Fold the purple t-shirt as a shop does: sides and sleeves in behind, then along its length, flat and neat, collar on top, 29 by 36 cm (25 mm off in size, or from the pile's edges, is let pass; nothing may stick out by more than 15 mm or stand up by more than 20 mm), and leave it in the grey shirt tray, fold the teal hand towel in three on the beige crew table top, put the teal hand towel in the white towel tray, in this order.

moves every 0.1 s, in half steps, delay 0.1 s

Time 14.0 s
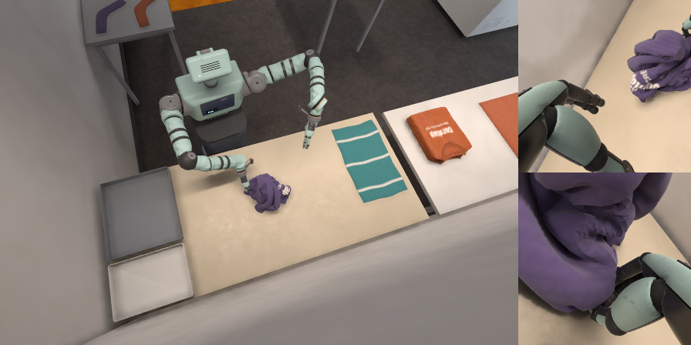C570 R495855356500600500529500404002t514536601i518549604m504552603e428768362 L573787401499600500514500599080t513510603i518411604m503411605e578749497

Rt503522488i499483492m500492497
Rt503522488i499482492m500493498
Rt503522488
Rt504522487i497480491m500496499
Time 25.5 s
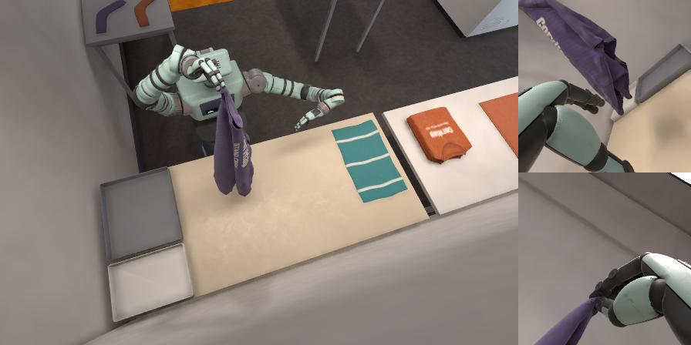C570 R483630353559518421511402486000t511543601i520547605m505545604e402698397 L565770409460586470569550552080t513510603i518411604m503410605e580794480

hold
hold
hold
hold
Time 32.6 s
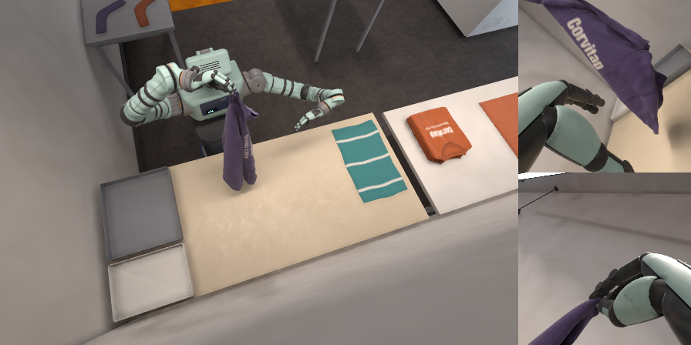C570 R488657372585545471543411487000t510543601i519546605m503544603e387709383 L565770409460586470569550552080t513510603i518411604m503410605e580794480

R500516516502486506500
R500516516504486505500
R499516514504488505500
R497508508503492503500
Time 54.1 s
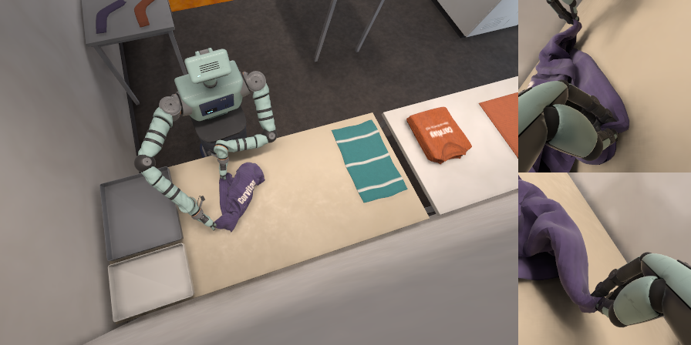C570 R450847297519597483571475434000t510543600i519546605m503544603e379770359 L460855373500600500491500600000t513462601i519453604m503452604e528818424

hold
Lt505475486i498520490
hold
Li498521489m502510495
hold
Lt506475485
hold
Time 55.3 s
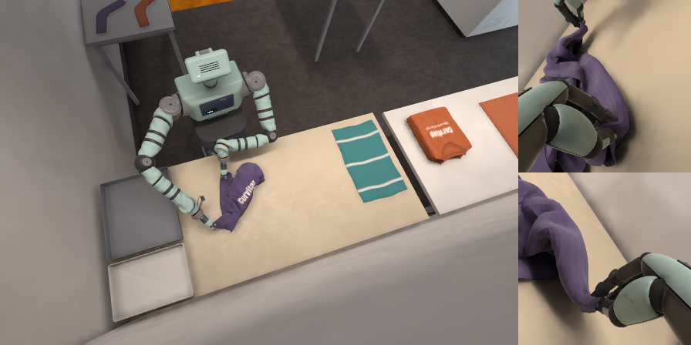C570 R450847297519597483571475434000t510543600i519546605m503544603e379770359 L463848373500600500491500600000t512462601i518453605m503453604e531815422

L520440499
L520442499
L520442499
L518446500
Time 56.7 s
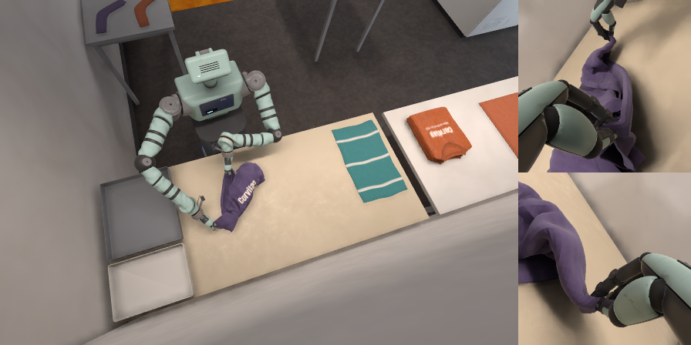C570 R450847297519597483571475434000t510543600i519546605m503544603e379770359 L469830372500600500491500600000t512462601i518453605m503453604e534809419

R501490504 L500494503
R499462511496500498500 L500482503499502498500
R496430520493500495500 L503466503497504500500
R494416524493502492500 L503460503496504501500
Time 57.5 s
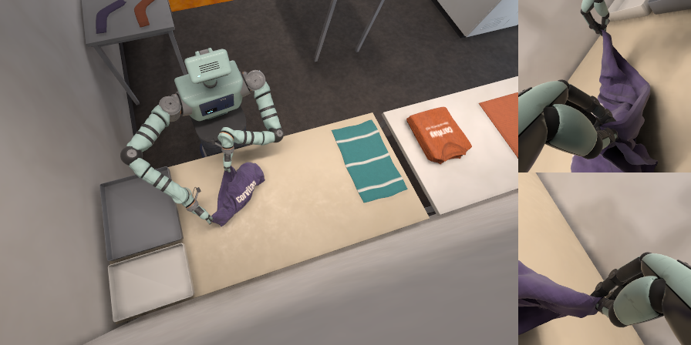C570 R448821302525594475568465436000t510543600i519546605m503544603e365758365 L470818372500600495495505600000t512462601i518452605m503453604e536803416

R496416520495500494500 L504456502494504500500
R494416521495500494500 L504456505494504500500
R495418522493502492500 L505456503494504500500
R497418521493502492500 L507454502
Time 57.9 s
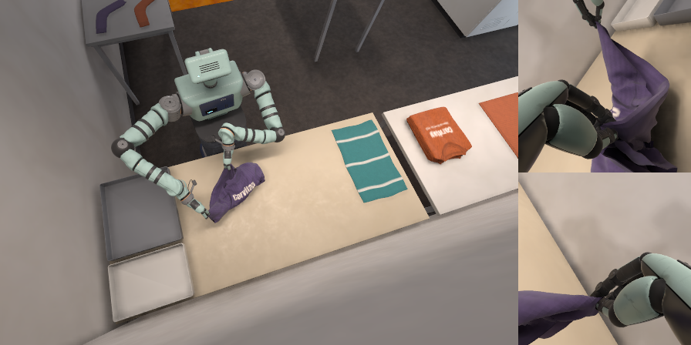C570 R447803306530591471565458437000t510543600i519546605m503544603e359750370 L471809371500600491498509600000t512462601i518452605m503453604e537797414

R496418520495500494500 L507452502496504501500
R496418520495500494500 L505454503494504500500
R496418520495500494500e488466523 L508454503494504500500
R496418520493500495500e488470523 L508452503
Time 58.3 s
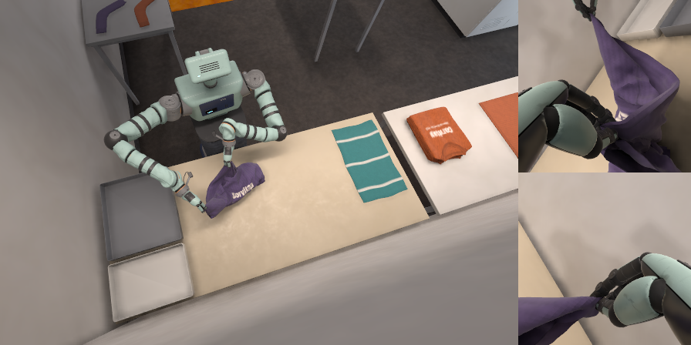C570 R446785310534588467563452438000t510543600i519546605m503544603e355742376 L472799371500599488501512599000t512462601i518452605m503453604e539790412

R497418518492500494500e490474522 L508452503496502501500
R496418517493502492500 L507450502494504500500
R497418518495502494500 L507450502494504500500
R496418520495500494500 L508450503494504500500e505476496
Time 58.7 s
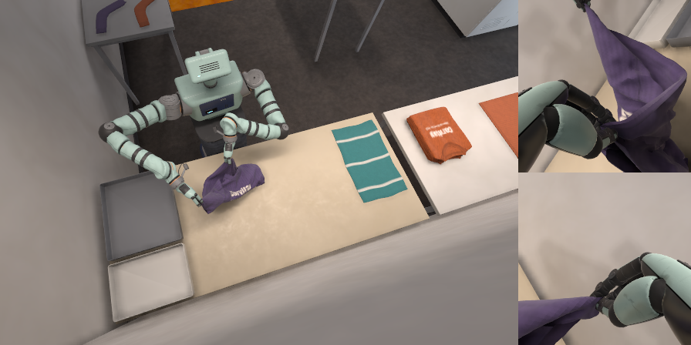C570 R445767313538584462560446441000t510543600i519546605m503544603e352737382 L474789371499599485503515599000t512462601i518452605m503453604e541782411

R496418520493500492500 L510448502494504500500e503478497
R497416518491502492500 L511448504493502501500e504478499
R497414518491502492500 L512446505489502502500
R497410518489500491500 L515444505486502502500
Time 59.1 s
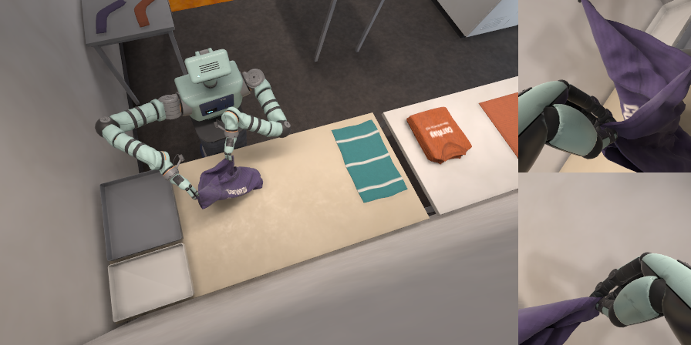C570 R444749316543580457556439443000t510543600i519546605m503544603e349735386 L476777371498598478505522597000t512462601i518453605m503453604e542776411

R497406518489500491500 L516440507486502502500
R496402520489502491500 L521438509487502500500e511478504
R496400520489502491500 L521436509487502500500e511482504
R496400520489502491500 L523434509486502502500e511480507
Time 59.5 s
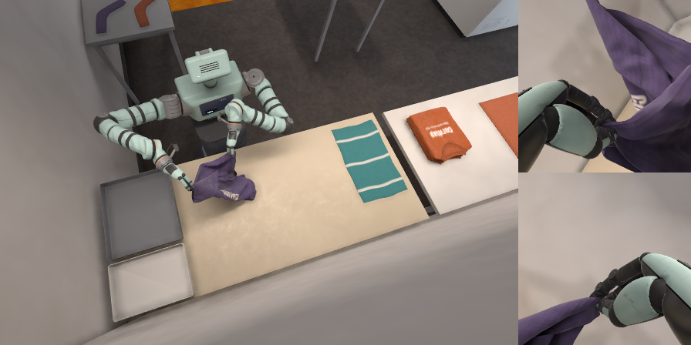C570 R443728319548573451551431448000t510543600i519546605m503544603e348732388 L480764372497595469507532595000t512462601i518453605m503453604e545770412

R497400518489502491500 L526434509486502502500e512480508
R497400518489502491500 L526434509486502502500e511482507
R497402518489502491500 L529434509486502502500e511482507
R497404518488502489500 L529434509487502500500e511484507
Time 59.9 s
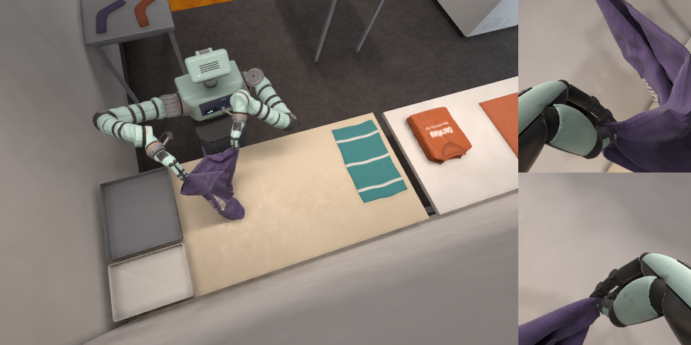C570 R442704323553564444544423453000t510543600i519546605m503544603e351728389 L486748373495590458508543590000t512461601i518453605m503453604e548765414

R497408518488502489500 L531436508487502500500e507488505
R496412520489500491500 L530438511486502502500e507492505
R497418518489500491500 L530440511486502502500e507494505
R497424515489502491500 L531442508486502502500e503496503
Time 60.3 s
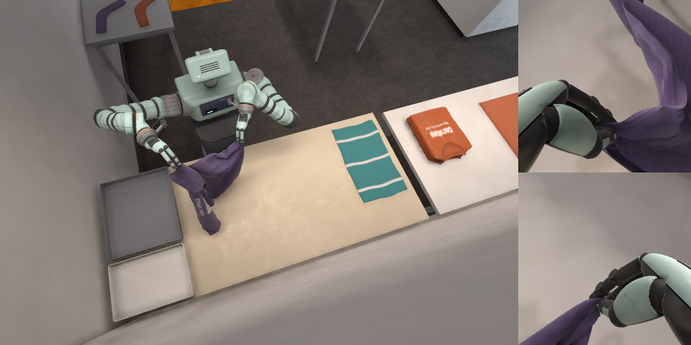C570 R441685326557556439538417460000t510543600i519546605m503544603e354723390 L493734374493586449509552585000t512461601i518452605m503453604e550762415

R497432515489502491500 L532446507486502502500e501500502
R497442515488502489500 L532450507484500500500e500502500
R497448515488502489500 L531454508486500502500e499504498
R496458514489502491500 L529460507487502500500
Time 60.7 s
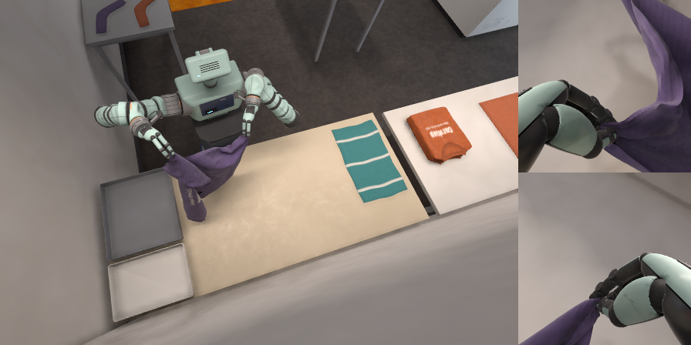C570 R440674328559548435532412465000t510543600i519546605m503544603e356720390 L499725374492580441510560580000t512461601i518452605m503453605e550761416

R498468513489502491500 L529464504487502500500
R498476513 L529466504487500500500
R498482513497500497500 L528470502490500501500
R496484511497500497500 L528470499491500502500
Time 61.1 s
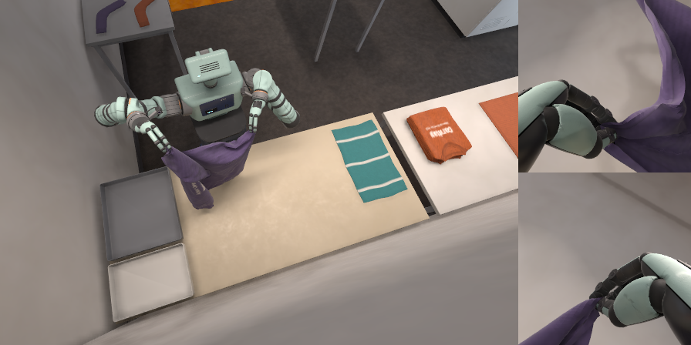C570 R440669330561542433528409469000t510543600i519546605m503544603e356720391 L505717374491575434510566574000t512461601i518452605m503453605e551762416

R496484511497500497500 L530472498491500502500e491512492
R498484510 L531472497490500501500
R497486508499500498500 L532474494490500501500
R496486511497500497500 L533474493490498501500
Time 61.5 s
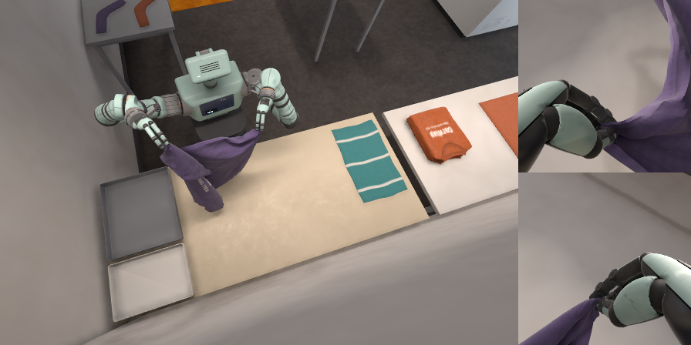C570 R439666331562540432526408470000t510543600i519546605m503544603e356720391 L512712372490570430510571570000t512461601i519452605m503453605e549764415

R496486511 L533476493490498501500
R495488510497500500500 L532476491491500502500
R497488508496500498500 L533478490491500502500
R497490508 L536482487490498501500
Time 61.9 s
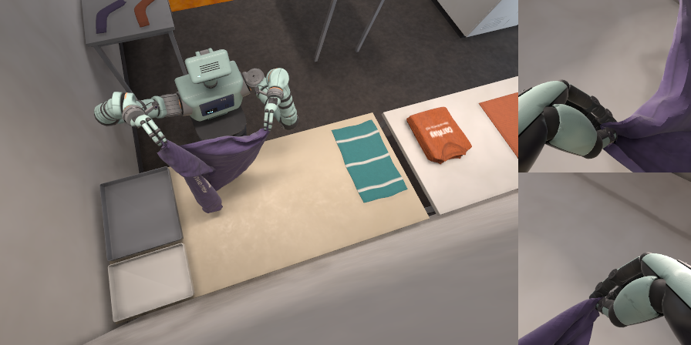C570 R437664332562537431525407472000t510543600i519546605m503544603e356720391 L521706369489565425509576564000t512461601i519452605m503453605e549765414

R497492508499500498500 L536482487490498501500e490512495
R495492507497500497500 L535484486491500502500e490512495
R495492507 L535486486491500502500e495512497
R497494505499500498500 L537490484492500499500
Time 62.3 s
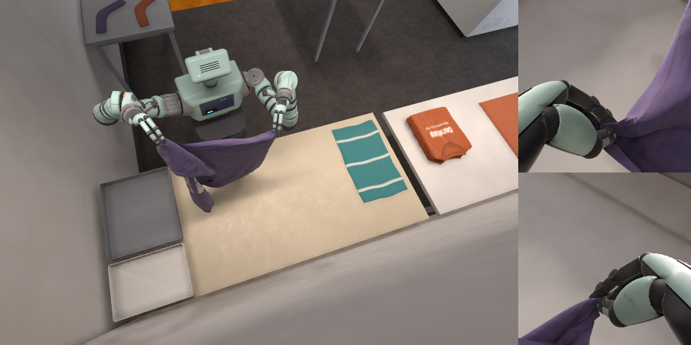C570 R436663333563535431524407473000t510543600i519546605m503544603e355720392 L528703365489561421508580560000t512461601i519452605m503453605e548767414

R497494505499500498500 L535492486492498499500
L522494495
L507496502497500500500
hold
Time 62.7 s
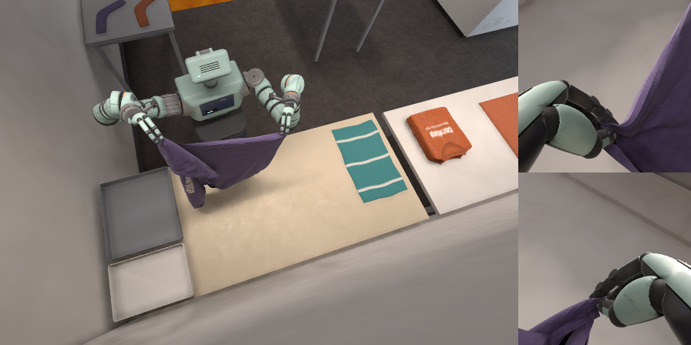C570 R436662333563535431523406474000t510543600i519546605m503544603e355720392 L533703363489558419508582557000t512461601i519452605m503453605e548768414

hold
hold
hold
R504496505
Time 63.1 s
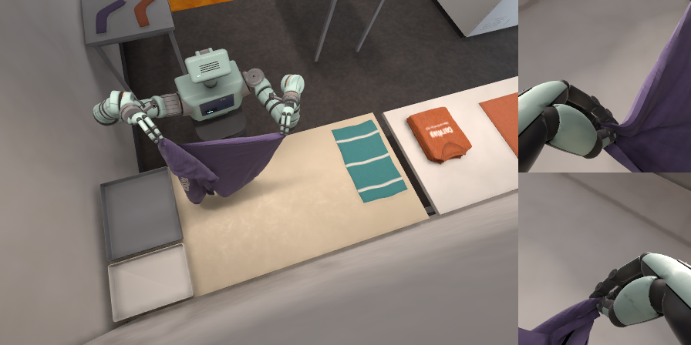C570 R436662333563535431523406474000t510543600i519546605m503544603e355720392 L533703363489557419508582557000t512461601i519452605m503453605e548768414

hold
hold
hold
hold
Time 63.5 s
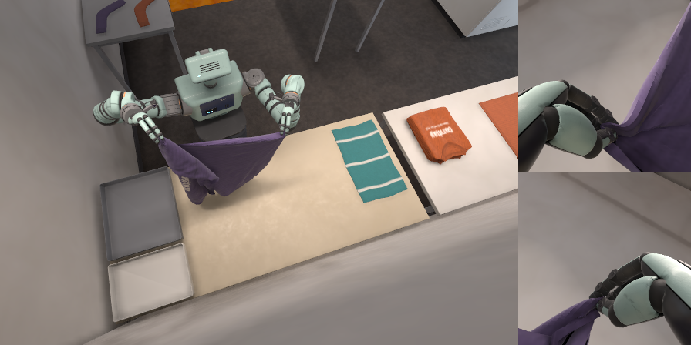C570 R436662333563535431523406474000t510543600i519546605m503544603e355720392 L533703363489557419508582557000t512461601i519452605m503453605e548768414

hold
hold
hold
hold
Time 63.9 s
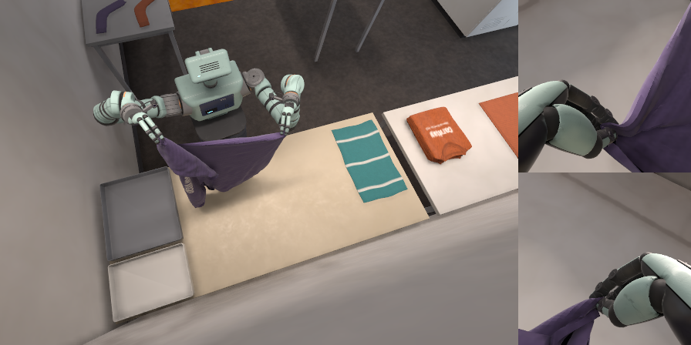C570 R436662333563535431523406474000t510543600i519546605m503544603e355720392 L533703363489557419508582557000t512461601i519452605m503453605e548768414

hold
hold
hold
hold
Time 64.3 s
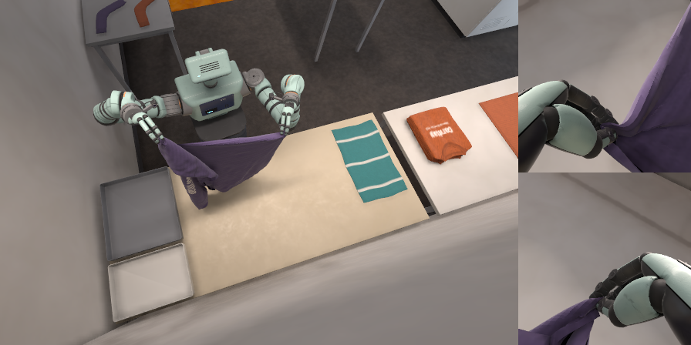C570 R436662333563535431523406474000t510543600i519546605m503544603e355720392 L533703363489557419508582557000t512461601i519452605m503453605e548768414

hold
hold
hold
hold
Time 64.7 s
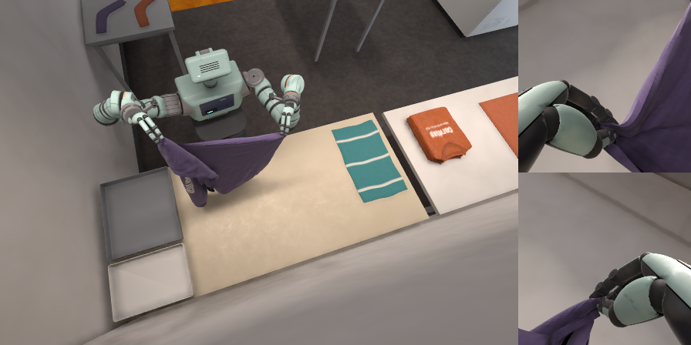C570 R436662333563535431523406474000t510543600i519546605m503544603e355720392 L533703363489557419508582557000t512461601i519452605m503453605e548768414

hold
hold
hold
hold
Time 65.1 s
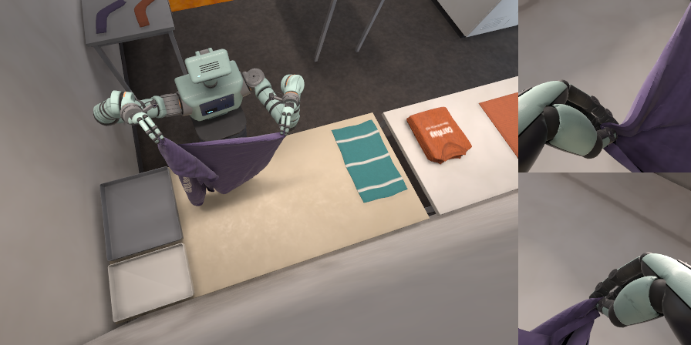C570 R436662333563535431523406474000t510543600i519546605m503544603e355720392 L533703363489557419508582557000t512461601i519452605m503453605e548768414

hold
hold
hold
hold
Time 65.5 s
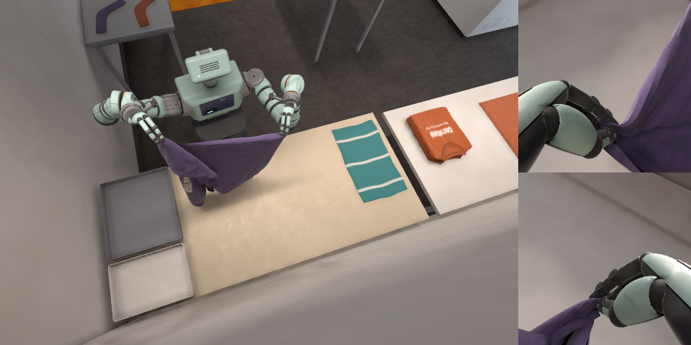C570 R436662333563535431523406474000t510543600i519546605m503544603e355720392 L533703363489557419508582557000t512461601i519452605m503453605e548768414

hold
hold
hold
hold
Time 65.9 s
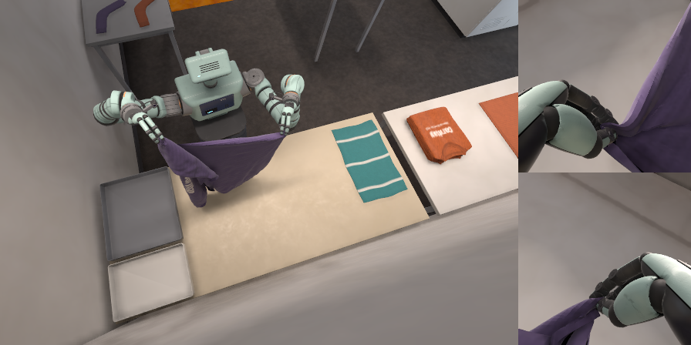C570 R436662333563535431523406474000t510543600i519546605m503544603e355720392 L533703363489557419508582557000t512461601i519452605m503453605e548768414

hold
R502498506500514500500 L504498505
R502498506503526500500 L507498505
R504498507504530502500 L509496508
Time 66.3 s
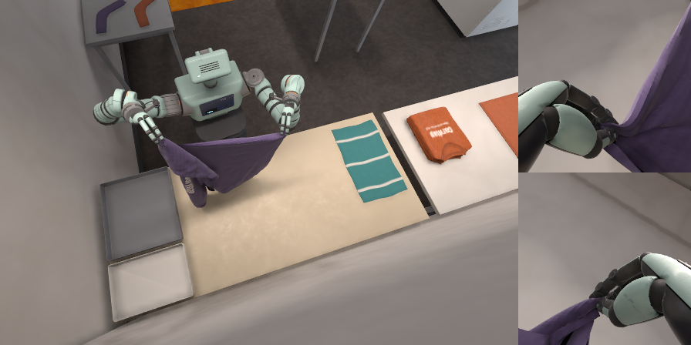C570 R436663333556536425520407471000t510543600i519546605m503544603e356718392 L533703363489557419508582557000t512461601i519452605m503453605e548768414

R504496507504532502500 L509496508
R502498506504532499500 L508498506
R501498504504532499500 L510498505
R501498504504532502500 L510496505
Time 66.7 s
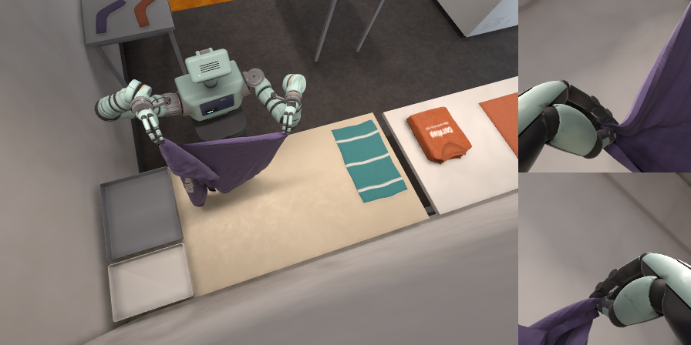C570 R436663333534539414511408463000t510543600i519546605m503544603e360713394 L535703364489557419508582557000t512461601i519452605m503453605e549768415

R501498504504534502500 L508496506
R501498504506534500500 L508498506
R502496506506532500500 L508498506
R502496506504532502500m501491496 L508496506
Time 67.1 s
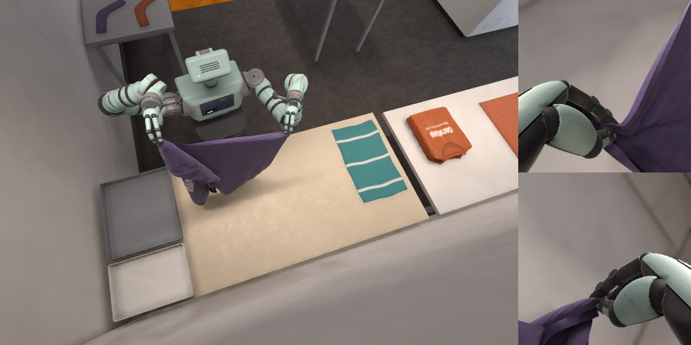C570 R436664333514542411503409458000t510544600i519546605m503544603e367707396 L537703364489557419508582557000t512461601i519452605m503453605e550769415

R503498503504532502500 L508496506
R501498502506532500500 L507498505
R500498503506532500500t507522486 L507498505
R500500503503532500500 L507496505
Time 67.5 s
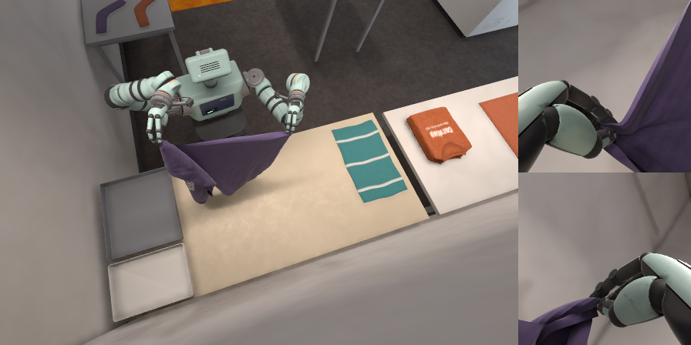C570 R435664333490546412492411454000t510544600i519546605m502544604e376700400 L539703365489557419508582557000t512461601i519452605m503453605e551769416

R501498502503532500500 L508496506
R501498502506532500500 L507498508
R500498503504532502500 L508498506
R500498503504532502500 L507496505
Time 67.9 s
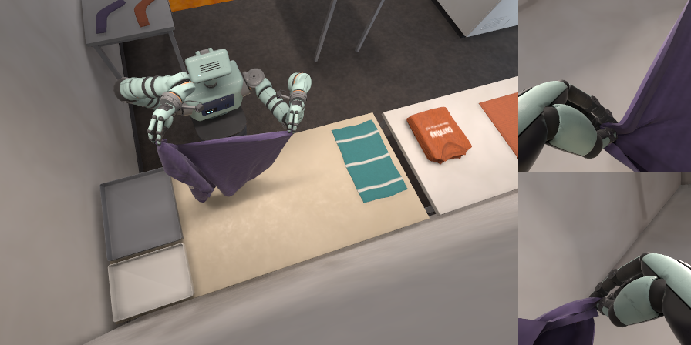C570 R435665333471549418482413455000t510544600i519546605m502544604e388695404 L540703365489557419508582557000t512461601i519452605m503453605e552769416

R501498502504530502500 L505496506
R498498501503518500500i496478489
hold
hold
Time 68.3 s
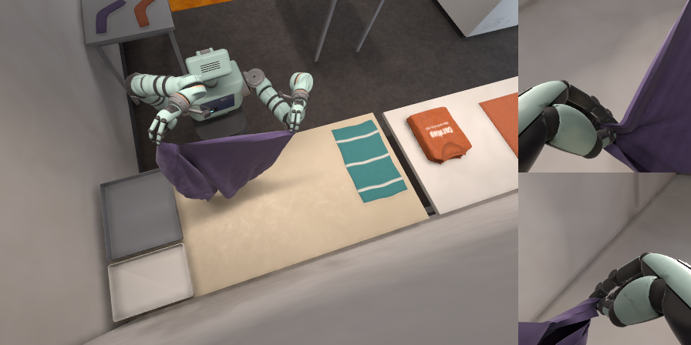C570 R435665333459551424476414455000t510543600i519545605m502544604e395694406 L542703366489557419508582557000t512461601i519452605m503453605e552769417

Ri496478488
R497496503t507523485
hold
hold
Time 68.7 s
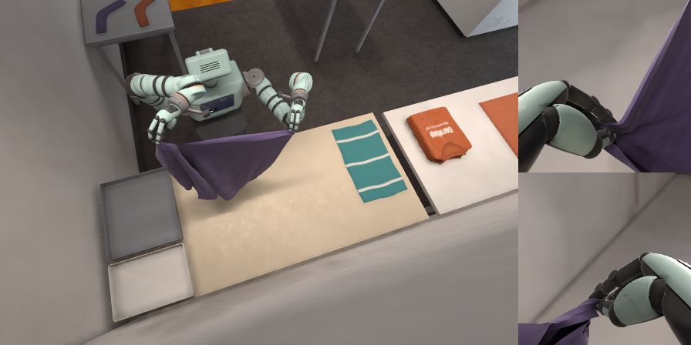C570 R435665333460550424476414455000t510543601i519545605m502544604e396694406 L541703366489557419508582557000t512461601i519452605m503453605e552769417

hold
hold
hold
hold
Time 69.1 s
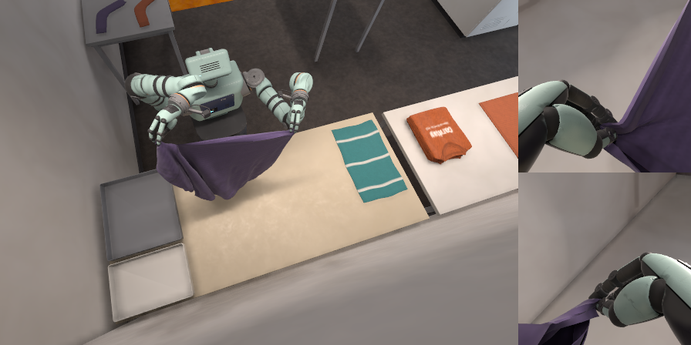C570 R435665333460550424476414455000t510543601i519545605m502544604e396694406 L541703365489557419508582557000t512461601i519452605m503453605e552769417

hold
hold
hold
hold
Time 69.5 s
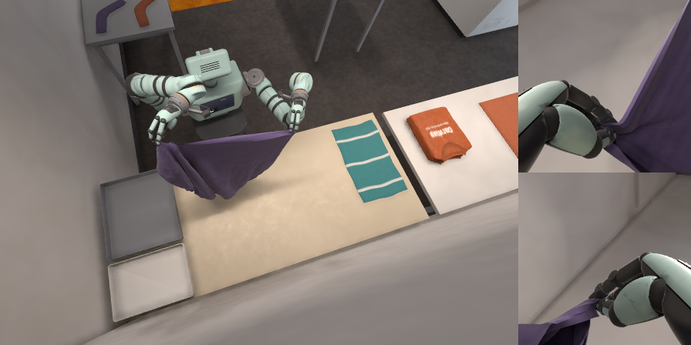C570 R435665333460550424476414455000t510543601i519545605m502544604e396694406 L541703365489557419508582557000t512461601i519452605m503453605e552769417

hold
hold
hold
hold
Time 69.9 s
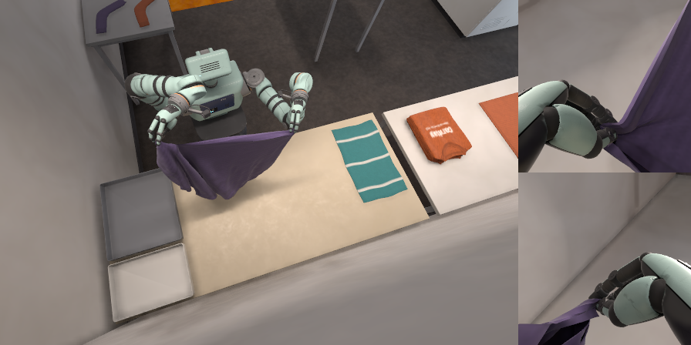C570 R435665333460550424476414455000t510543601i519545605m502544604e396694406 L541703365489557419508582557000t512461601i519452605m503453605e552769417

hold
hold
hold
hold
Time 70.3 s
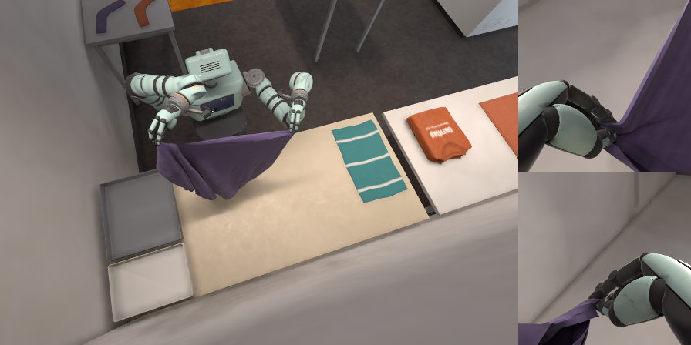C570 R435665333460550424476414455000t510543601i519545605m502544604e396694406 L541703365489557419508582557000t512461601i519452605m503453605e552769417

hold
hold
hold
hold
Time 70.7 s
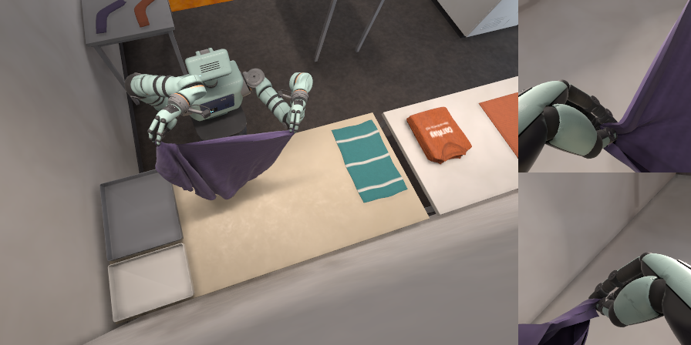C570 R435665333460550424476414455000t510543601i519545605m502544604e396694406 L541703365489557419508582557000t512461601i519452605m503453605e552769417

hold
hold
hold
hold
hold
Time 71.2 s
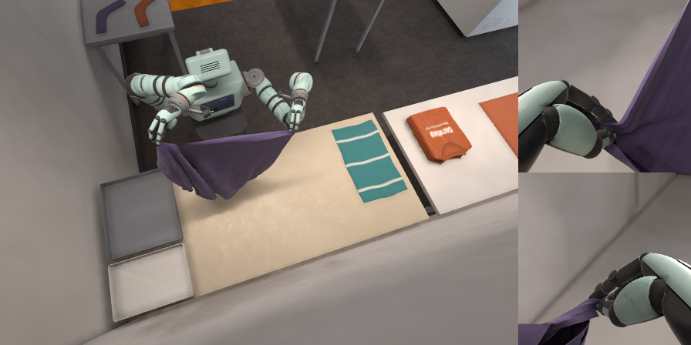C570 R435665333460550424476414455000t510543601i519545605m502544604e396694406 L541703365489557419508582557000t512461601i519452605m503453605e552769417

hold
hold
hold
hold
R507500489496490501500 L511490488496496501500e488502492
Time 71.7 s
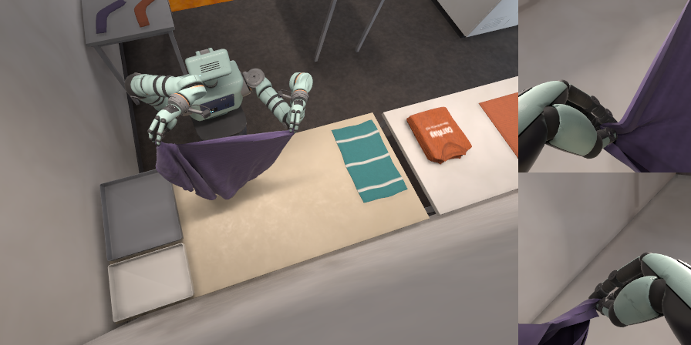C570 R435665333460550424476414455000t510543601i519545605m502544604e396694406 L541703365489557419508582557000t512461601i519452605m503453605e552769417

R519504476493480501500 L523484475493494501500e485500489
R520506467493478498500 L525482468493494501500e488498492
R520506467492478499500 L525482468492492499500
R521504469493478501500 L525482471492492499500
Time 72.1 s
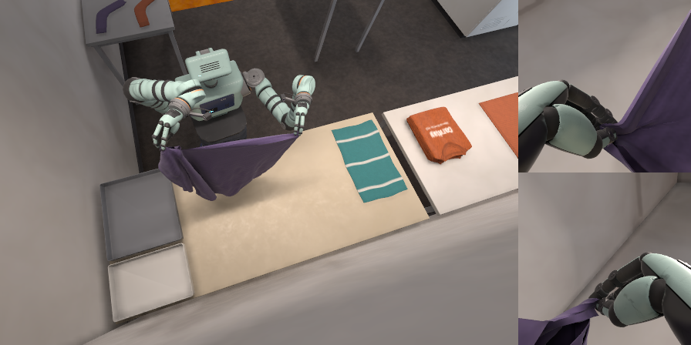C570 R440666326472546416483411457000t510543601i519545605m502544604e392696400 L547699358493553416505585553000t512461601i519452605m503453605e549767415

R521502472493476501500 L526482472492492499500
R521502472492476499500 L528482474492492499500
R521504469492476499500m502491495 L526482472490492501500
R521506469492476499500 L526482469490492501500
